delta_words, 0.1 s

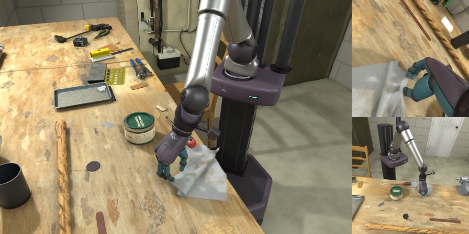R 5 613 583, 14 98 14, -77 20 -60, 28, tips 15 25 124, 24 68 126, 6 68 125, -10 40 66, -21 39 60. Camera 1439, 0 57 82, 100 -1 0

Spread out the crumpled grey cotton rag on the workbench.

R right 2 down 7 near 2 tipaway 1 tipright 2t500500500i500501500m500500500r500500500l500500500
